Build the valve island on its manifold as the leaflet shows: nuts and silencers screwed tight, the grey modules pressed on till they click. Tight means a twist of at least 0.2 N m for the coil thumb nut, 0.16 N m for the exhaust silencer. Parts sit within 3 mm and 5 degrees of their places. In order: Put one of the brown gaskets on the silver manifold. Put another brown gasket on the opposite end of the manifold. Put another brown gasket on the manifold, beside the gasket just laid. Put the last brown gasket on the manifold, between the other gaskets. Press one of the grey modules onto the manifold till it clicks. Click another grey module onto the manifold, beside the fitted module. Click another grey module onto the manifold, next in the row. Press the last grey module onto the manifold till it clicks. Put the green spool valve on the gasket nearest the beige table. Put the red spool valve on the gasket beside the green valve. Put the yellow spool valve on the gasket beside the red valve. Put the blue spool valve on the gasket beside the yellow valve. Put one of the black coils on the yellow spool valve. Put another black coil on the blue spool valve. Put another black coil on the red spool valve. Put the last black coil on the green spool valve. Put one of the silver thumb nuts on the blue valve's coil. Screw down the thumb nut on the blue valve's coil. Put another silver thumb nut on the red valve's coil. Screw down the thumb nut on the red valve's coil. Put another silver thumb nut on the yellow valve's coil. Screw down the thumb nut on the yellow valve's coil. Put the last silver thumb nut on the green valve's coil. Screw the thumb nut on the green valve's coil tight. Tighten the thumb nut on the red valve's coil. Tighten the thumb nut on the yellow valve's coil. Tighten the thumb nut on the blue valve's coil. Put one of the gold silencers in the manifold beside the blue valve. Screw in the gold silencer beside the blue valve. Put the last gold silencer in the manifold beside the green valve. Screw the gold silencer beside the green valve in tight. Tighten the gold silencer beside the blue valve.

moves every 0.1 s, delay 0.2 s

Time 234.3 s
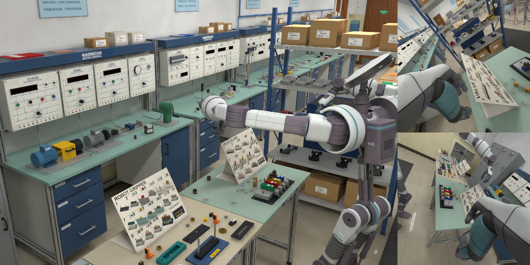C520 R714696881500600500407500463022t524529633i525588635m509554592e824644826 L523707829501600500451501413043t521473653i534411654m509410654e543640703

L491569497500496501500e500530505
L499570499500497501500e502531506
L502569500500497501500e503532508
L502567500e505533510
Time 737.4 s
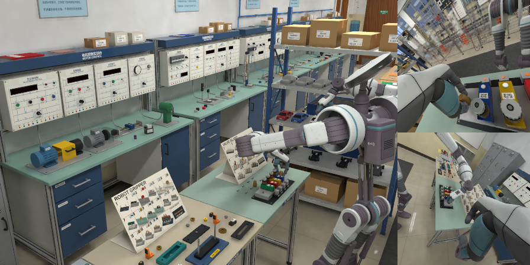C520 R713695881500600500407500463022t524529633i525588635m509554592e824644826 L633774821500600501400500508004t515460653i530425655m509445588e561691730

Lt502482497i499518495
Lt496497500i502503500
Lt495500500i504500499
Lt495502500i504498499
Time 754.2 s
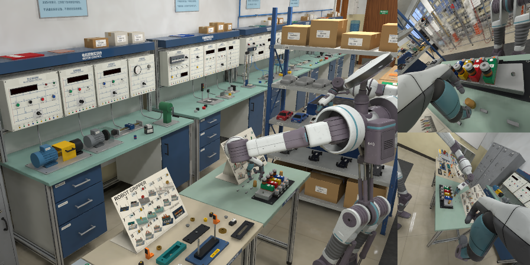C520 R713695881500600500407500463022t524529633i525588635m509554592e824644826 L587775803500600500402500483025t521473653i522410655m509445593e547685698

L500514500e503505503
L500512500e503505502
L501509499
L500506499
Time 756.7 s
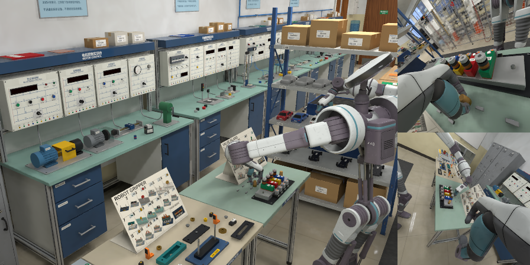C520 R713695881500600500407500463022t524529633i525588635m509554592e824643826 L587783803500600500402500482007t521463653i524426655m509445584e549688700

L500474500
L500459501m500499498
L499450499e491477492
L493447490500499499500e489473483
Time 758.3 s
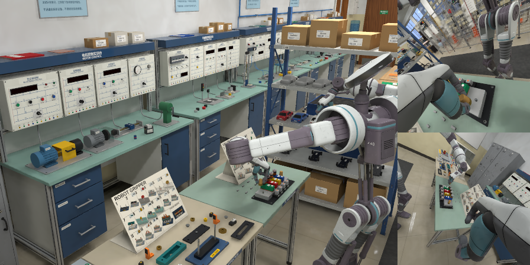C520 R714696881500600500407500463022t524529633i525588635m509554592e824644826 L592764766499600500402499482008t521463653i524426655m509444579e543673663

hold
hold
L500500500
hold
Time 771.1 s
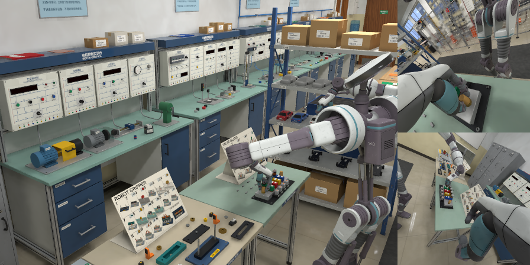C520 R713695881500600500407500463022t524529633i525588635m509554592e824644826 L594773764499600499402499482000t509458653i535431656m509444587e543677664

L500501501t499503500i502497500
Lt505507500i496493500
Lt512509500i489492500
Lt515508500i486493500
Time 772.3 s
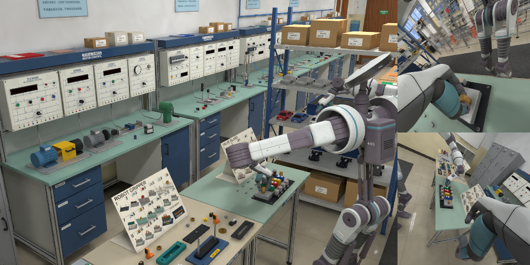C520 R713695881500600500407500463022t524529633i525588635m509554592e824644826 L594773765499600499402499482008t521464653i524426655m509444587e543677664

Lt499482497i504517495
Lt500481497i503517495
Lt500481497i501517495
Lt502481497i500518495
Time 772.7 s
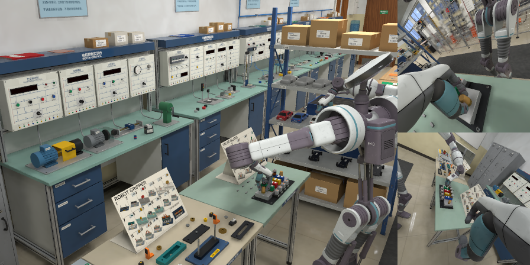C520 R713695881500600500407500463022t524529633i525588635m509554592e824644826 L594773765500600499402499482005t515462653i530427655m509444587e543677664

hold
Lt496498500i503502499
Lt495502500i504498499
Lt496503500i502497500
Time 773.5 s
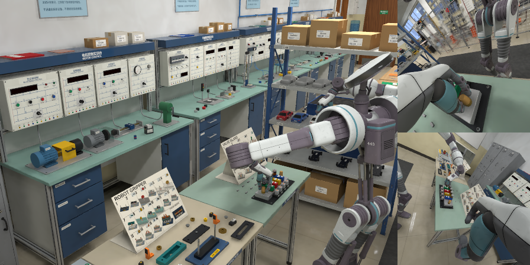C520 R713695881500600500407500463022t524529633i525588635m509554592e824644826 L594773765499600499402499482004t506461653i538428655m509444587e543677664

Lt508498499i493503499
L500501500t504489498i498511498
Lt503483496i501516496
Lt499484497i502516496
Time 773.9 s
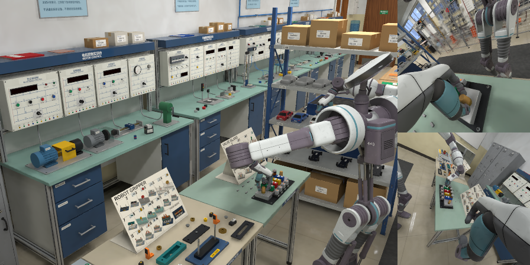C520 R713695881500600500407500463022t524529633i525588635m509554592e824644826 L594773765499600499402499482012t521466653i525423655m509444587e543677664

hold
Lt498484496i503516495
Lt498483496i504516495
Lt498482496i505516495
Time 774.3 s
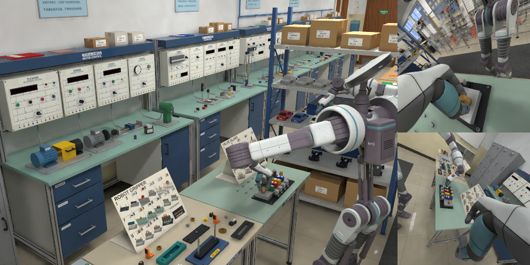C520 R713695881500600500407500463022t524529633i525588635m509554592e824644826 L594773765499600499402499482008t520464653i524426655m509444587e543677664

Lt499481497i505517495
Lt500481497i503517495
Lt501481497i500518495
Lt503482497
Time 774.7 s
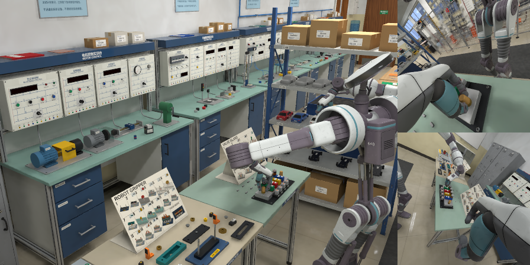C520 R713695881500600500407500463022t524529633i525588635m509554592e824644826 L594773764499600499402499482005t514461653i531428655m509444587e543677664

Lt496497499i502503499
Lt495500499i504500499
Lt496501500i505499499
Lt500504500i501496500
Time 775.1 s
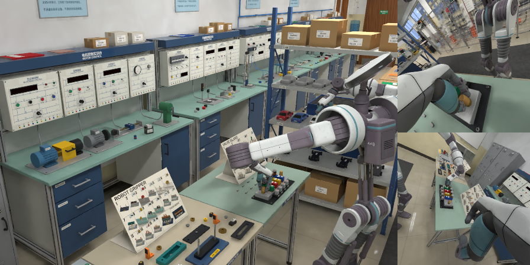C520 R713695881500600500407500463022t524529633i525588635m509554592e824644826 L594773764499600499402499482000t508457653i536432656m509444587e543677664

Lt506507500i494493500
Lt513509500i488492500
Lt514507500i486494500
Lt511502500i491499500
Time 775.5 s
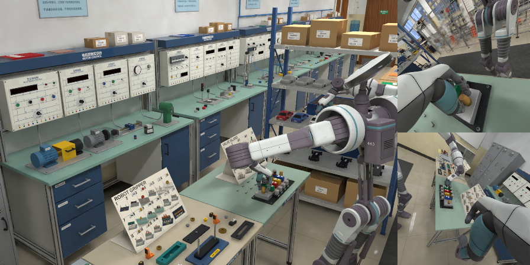C520 R713695881500600500407500463022t524529633i525588635m509554592e824644826 L594774765499600499402499482004t507461653i538428655m509444587e543677664

Lt506493498i496508498
Lt503485497i500515496
Lt502483497i501516496
Lt499484497i503516496
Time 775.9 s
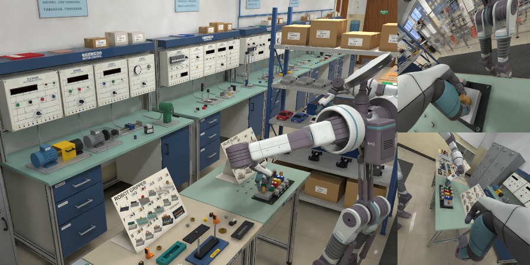C520 R713695881500600500407500463022t524529633i525588635m509554592e824644826 L594773765499600499402499482010t521465653i525424655m509444587e543677664

Lt498484496
Lt497484496i504516495
Lt498483496i505517495
Lt498482496
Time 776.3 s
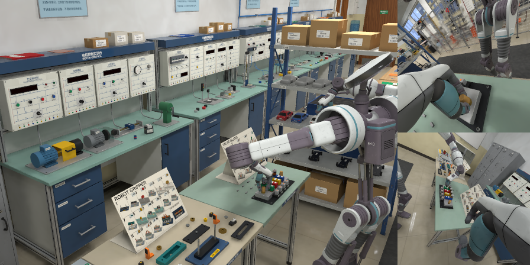C520 R713695881500600500407500463022t524529633i525588635m509554592e824644826 L594773765499600499402499482008t520463653i525426655m509444587e543677664

Lt499481497i503517495
Lt501481497i501517494
Lt502481497i500517494
Li498517494
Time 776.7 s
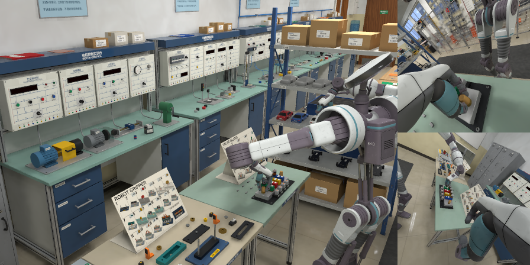C520 R713695881500600500407500463022t524529633i525588635m509554592e824644826 L594773764499600499402499482003t512460653i532429656m509444587e543677664

Lt496499500i504502500
Lt495502500i505499500
Lt497503500i503498500
Lt503506500i497494500
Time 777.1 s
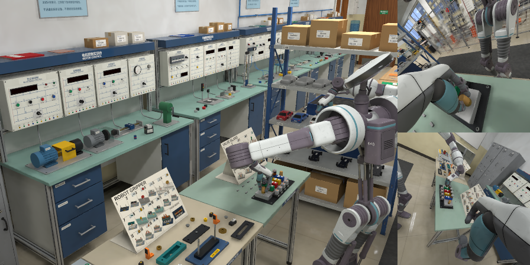C520 R713695881500600500407500463022t524529633i525588635m509554592e824644826 L594773764499600499402499482000t508457653i537431655m509444587e543677664

Lt510509500i490492500
Lt514508500i486492500
Lt512504500i489497500
Lt507496499i494505499
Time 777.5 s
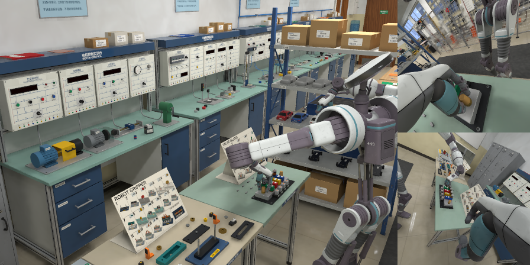C520 R713695881500600500407500463022t524529633i525588635m509554592e824644826 L594774765499600499402499482009t512464653i533424655m509444587e543677664

Lt504488498i499513497
Lt503483497i502516496
Lt499484496i502516495
Li503516495
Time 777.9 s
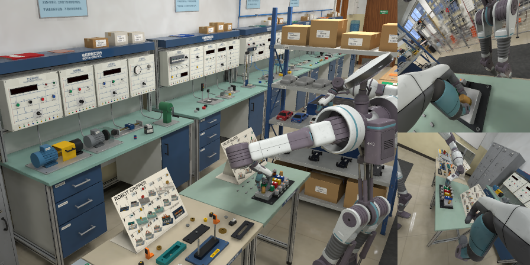C520 R713695881500600500407500463022t524529633i525588635m509554592e824644826 L594774765499600499402499482009t521464653i524425655m509444587e543677664

Lt498484496i504516495
Lt498483496
Lt498482496i504517494
Lt499482496i503518494
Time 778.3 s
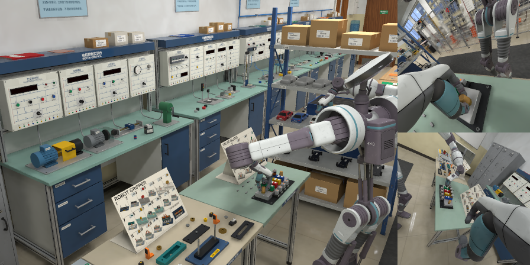C520 R713695881500600500407500463022t524529633i525588635m509554592e824644826 L594773765499600499402499482007t518463653i527426655m509444587e543677664

Lt500481497i503518495
Lt502481497i501518495
Li498517495
Lt497498500i502502499
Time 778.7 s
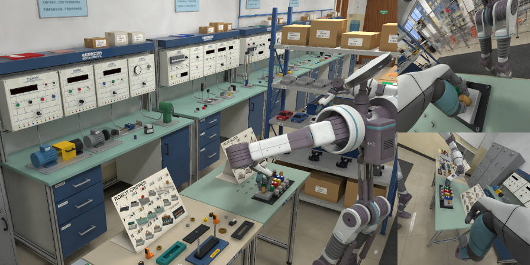C520 R713695881500600500407500463022t524529633i525588635m509554592e824644826 L594773764499600499402499482001t511459653i535430655m509444587e543677664

Lt496501500i504499499
Lt496502500i504498499
Lt500505500i499495500
Lt507508500i492492500
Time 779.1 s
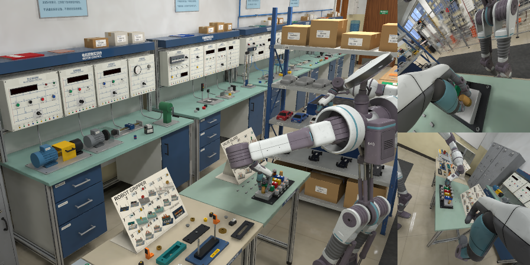C520 R713695881500600500407500463022t524529633i525588635m509554592e824644826 L594773765499600499402499482000t506457653i540431655m509444587e543677664

Lt514509500i487492500
Lt514507500i487494500
Lt509500500i492501500
Lt505491498i497510498
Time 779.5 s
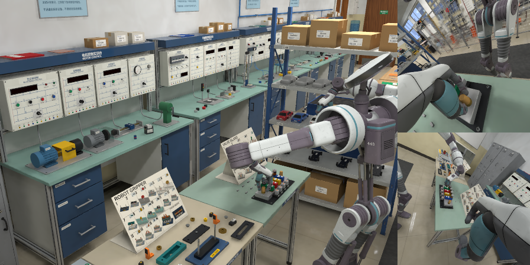C520 R713695881500600500407500463022t524529633i525588635m509554592e824644826 L594773765499600499402499482013t518467653i528422655m509444587e543677664

Lt503484497i501516497
Lt499484496i502516496
Li503516496
Lt498484496
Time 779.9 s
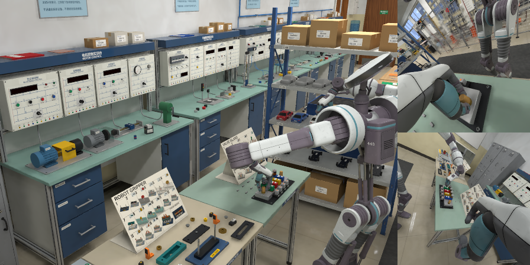C520 R713695881500600500407500463022t524529633i525588635m509554592e824644826 L594773765499600499402499482008t521464653i524426655m509444587e543677664

Lt498483496i504516495
Lt498482496i504516494
Lt498481496i504517494
Lt499481497i503517495
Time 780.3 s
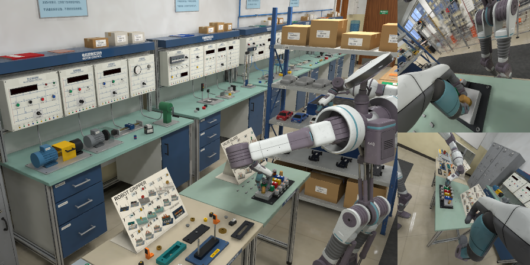C520 R713695881500600500407500463022t524529633i525588635m509554592e824644826 L594773765500600499402499482007t517463653i528427655m509444587e543677664

Lt501481497i502518495
Lt503481497
Lt497497500i503504499
Lt496500500i503500499
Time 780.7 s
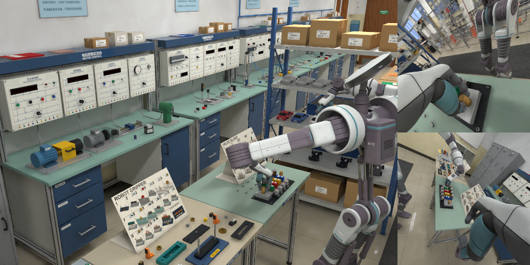C520 R713695881500600500407500463022t524529633i525588635m509554592e824644826 L594773764499600499402499482000t510458653i535431656m509444587e543677664

Lt495502500i504499500
Lt498503500i501497500
L500501500t505507500i496493500
Lt512509500i489492500
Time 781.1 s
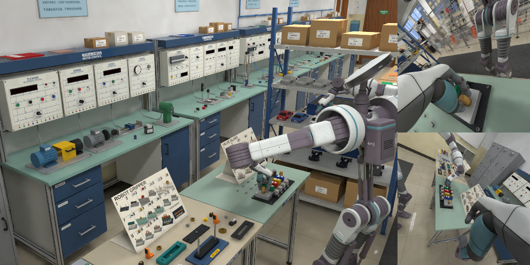C520 R713695881500600500407500463022t524529633i525588635m509554592e824644826 L594774765499600499402499482000t504458653i540431655m509444587e543677664

Lt515508500i486493500
Lt511503500i489498500
Lt506494499i495506499
Lt504486497i500514497
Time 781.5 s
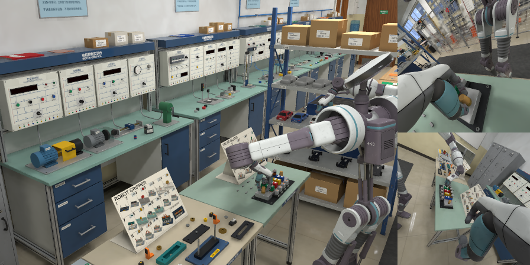C520 R713695881500600500407500463022t524529633i525588635m509554592e824644826 L594774765499600499402499482013t518467653i527422655m509444587e543677664

Lt503483497i502516496
Lt499484496i503516495
Lt498484496
L500500500t498484496i504516495
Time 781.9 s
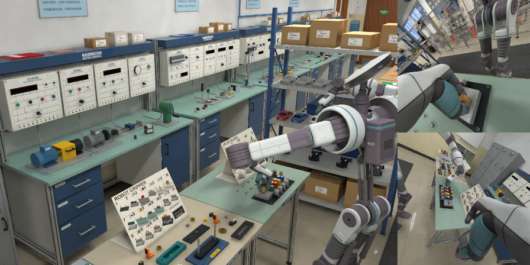C520 R713695881500600500407500463022t524529633i525588635m509554592e824644826 L594774765499600499402499482008t521463653i524426655m509444587e543677664

Lt498483496i504516495
Lt499482496i504517494
Lt500481497i503517495
Lt501481497i502518495
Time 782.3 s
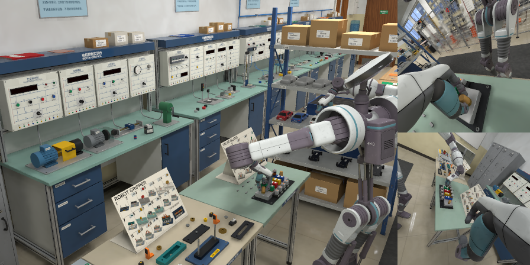C520 R713695881500600500407500463022t524529633i525588635m509554592e824644826 L594774765499600499402499482006t516462653i529427655m509444587e543677664

Lt502481497i500518495
Li497518494
Lt496499500i502502499
Lt495502500i504498499
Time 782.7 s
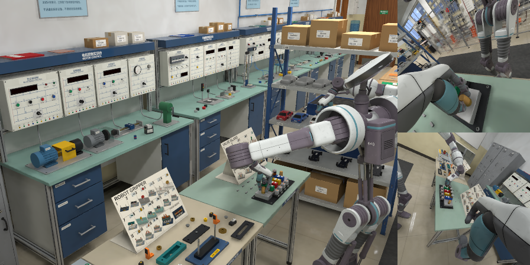C520 R713695881500600500407500463022t524529633i525588635m509554592e824644826 L594773764499600499402499482000t509457653i537432656m509444587e543677664

Lt496503500
Lt502506500i498494500
Lt509508500i491492500
Lt514508500i486492500
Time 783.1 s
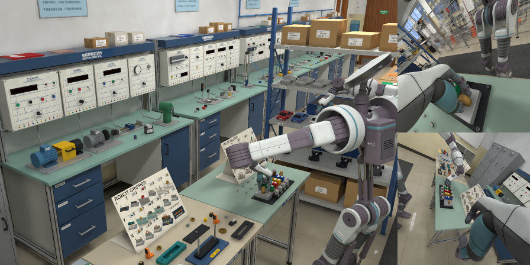C520 R713695881500600500407500463022t524529633i525588635m509554592e824644826 L594774765499600499402499482002t505460653i540429655m509444587e543677664

Lt514505500i488496500
Lt509498499i493503499
Lt504489498i498511498
Lt502484497i501516497
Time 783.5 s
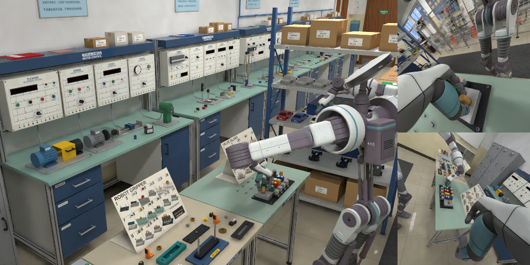C520 R713695881500600500407500463022t524529633i525588635m509554592e824644826 L594774765499600499402499482012t521466653i525423654m509444587e543677664

Lt499484496i503516496
Lt498484496
Li503516495
Lt498483496i503516495
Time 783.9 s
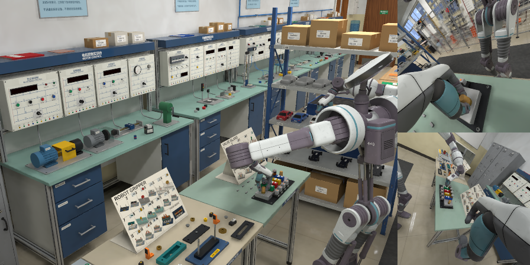C520 R713695881500600500407500463022t524529633i525588635m509554592e824644826 L594774765499600499402499482008t520464653i525426655m509444587e543677664

Lt498482496i504516494
Lt498481497i504517495
Lt500481497i503517495
Lt502481497i501518495
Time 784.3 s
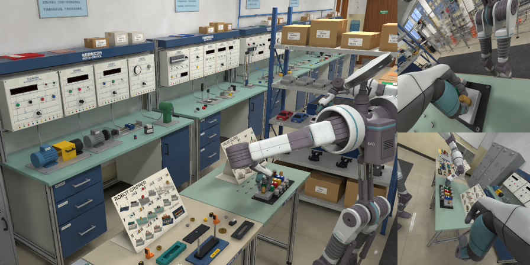C520 R713695881500600500407500463022t524529633i525588635m509554592e824644826 L594773764500600499402499482006t515462653i530428655m509444587e543677664

Lt503482497
Lt496497500i502503500
Lt496500500i504499500
Lt496502500
